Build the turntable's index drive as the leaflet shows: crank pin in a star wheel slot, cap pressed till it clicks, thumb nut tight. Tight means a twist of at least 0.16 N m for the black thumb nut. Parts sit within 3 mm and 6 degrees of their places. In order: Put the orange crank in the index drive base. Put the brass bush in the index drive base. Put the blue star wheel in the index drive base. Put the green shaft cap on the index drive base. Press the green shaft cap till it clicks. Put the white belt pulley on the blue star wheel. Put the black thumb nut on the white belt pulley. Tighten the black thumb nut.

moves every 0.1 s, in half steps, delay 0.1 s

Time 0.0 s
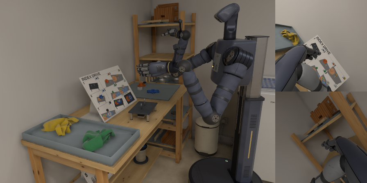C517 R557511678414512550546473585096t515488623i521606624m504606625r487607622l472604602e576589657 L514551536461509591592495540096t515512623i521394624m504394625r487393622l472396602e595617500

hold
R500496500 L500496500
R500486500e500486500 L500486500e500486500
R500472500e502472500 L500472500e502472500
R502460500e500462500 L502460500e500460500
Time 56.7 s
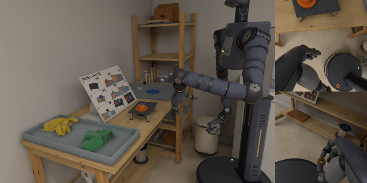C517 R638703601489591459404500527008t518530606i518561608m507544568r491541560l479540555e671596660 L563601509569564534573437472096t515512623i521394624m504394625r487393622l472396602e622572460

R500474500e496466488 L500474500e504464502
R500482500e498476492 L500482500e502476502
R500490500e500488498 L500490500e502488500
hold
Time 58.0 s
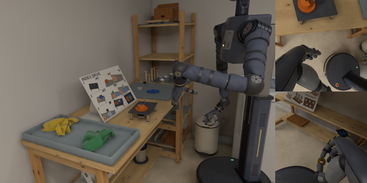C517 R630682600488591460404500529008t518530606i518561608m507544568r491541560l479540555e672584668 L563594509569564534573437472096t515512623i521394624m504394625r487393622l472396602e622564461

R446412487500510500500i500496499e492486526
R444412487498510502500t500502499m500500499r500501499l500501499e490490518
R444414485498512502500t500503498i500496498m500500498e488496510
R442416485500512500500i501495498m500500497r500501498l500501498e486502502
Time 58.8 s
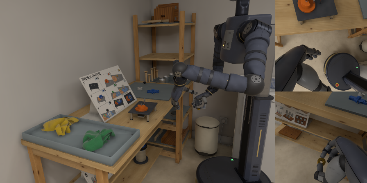C517 R604644594482591462410501545007t518530607i518561608m507544565r490542558l478541552e666582673 L563594509569564534573437472096t515512623i521394624m504394625r487393622l472396602e622564461

R436422481500514500500m500500503r500500502e468526462
R434422481500514500500e462526454
R432424481500514500500e453526448
R430428481500514500500e447526443
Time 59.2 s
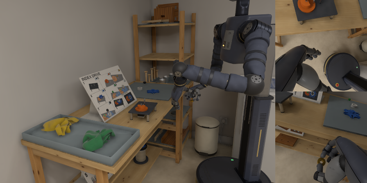C517 R590627590477591464416500554008t518529607i518561607m507544567r490542560l479540554e659587666 L563594509569564534573437472096t515512623i521394624m504394625r487393622l472396602e622564461

R426430479500512500500e439522439
R422434479500512500500e431516437
R418440481500510500500
R416446481502508500500
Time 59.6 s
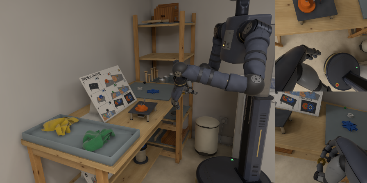C517 R574611585474591466421501562008t518529607i518561607m507544568r490542560l479540554e646592652 L563594509569564534573437472096t515512623i521394624m504394625r487393622l472396602e622564461

R412454483502506502500
R412466485500506502500e428490457
R422480489e438486471
R436492493
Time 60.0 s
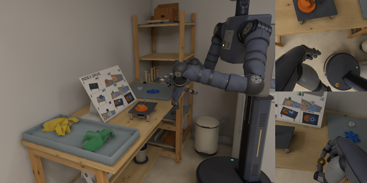C517 R555602582472591468425500566008t518529607i518561607m507544568r490542560l479540554e630591641 L563594509569564534573437472096t515512623i521394624m504394625r487393622l472396602e622564461

R464498496t499502499i500497499m500500499
R488498500t499503499r500500499l500500499
Rm500500498r500500498
Rt500501499i500497499m500500499r500500499
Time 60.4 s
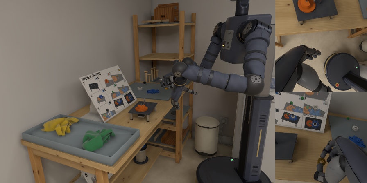C517 R545601580472591468425500566007t517530607i518561608m507544567r490542560l479540554e624589638 L563594509569564534573437472096t515512623i521394624m504394625r487393622l472396602e622564461

Rm500500501 B501500501
Rr500500501l500500501 B508500506
B522500516
L496502500 B537501527
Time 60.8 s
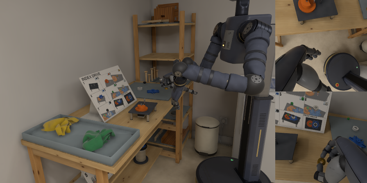C517 R545600580472590468425500566007t517530607i518561608m507544567r490542559l479540554e622589638 L563594508568564534573437472096t515512623i521394624m504394625r487393622l472396602e621564460

R490506498500500498500 B548502536
L490506496 B554502540
R496502496 L498502496 B555502539
B552502537
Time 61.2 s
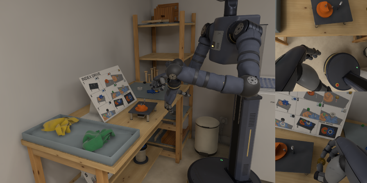C517 R525601566476591465418500558007t517530607i518561608m507544567r490542560l478540554e597589632 L550594497565564541575437480096t515512623i521394624m504394625r487393622l472396602e614564455

B544501532
B532501523
R504498503 L504498503 B517500512
R507496505 L505496505
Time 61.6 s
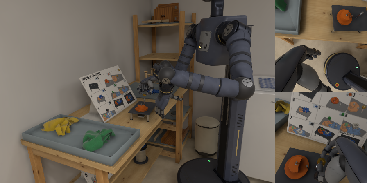C517 R506601551479591463413500550007t517530607i518561608m507544567r490542560l478540554e572589623 L538595484561564547577437487096t515512623i521394624m504394625r487393622l472396602e606564449

R509494506 L507494506
hold
hold
hold
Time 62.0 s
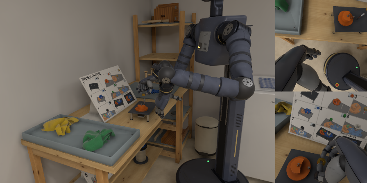C517 R507600551479591463413500549007t517530607i518561608m507544567r490542560l478540554e571589623 L539594484560564547577437488096t515512623i521394624m504394625r487393622l472396602e605564449

hold
hold
hold
hold
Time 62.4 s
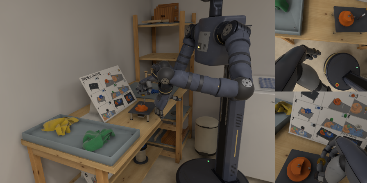C517 R506601551479591463413500549007t517530607i518561608m507544567r490542560l478540554e571589623 L538594484560564547577437488096t515512623i521394624m504394625r487393622l472396602e605564449

hold
E495489
E483466
E470438
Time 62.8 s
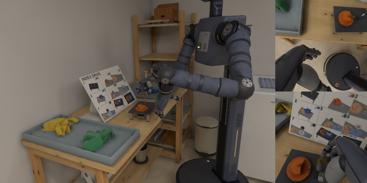C517 R506601551479591463413500549007t517530607i518561608m507544567r490542560l478540554e571589623 L538594484560564547577437488096t515512623i521394624m504394625r487393622l472396602e606564449

E463423
E467431
E479456
hold
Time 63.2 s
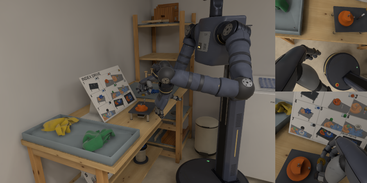C517 R506600551479591463413500549007t517530607i518561608m507544567r490542560l478540554e571589623 L538594484560564547577437488096t515512623i521394624m504394625r487393622l472396602e606564449

hold
hold
hold
hold
hold
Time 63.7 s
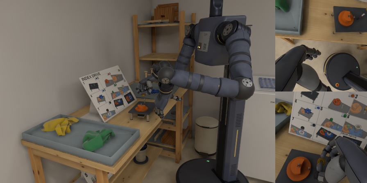C517 R506600551479591463413500549007t517530607i518561608m507544567r490542560l478540554e571589623 L538594484560564547577437488096t515512623i521394624m504394625r487393622l472396602e606564449

R506510500504500502500
R510520500508500504500
R508522502
R502518502
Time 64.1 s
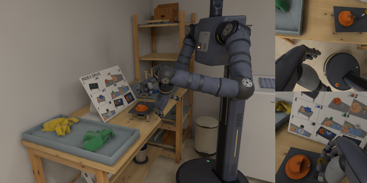C517 R507603551478591466413497549007t517530607i518561608m507544567r490542560l478540554e572590623 L538594484560564547577437488096t515512623i521394624m504394625r487393622l472396602e606564449

R500516500
R500516500
R500520500
R500526500
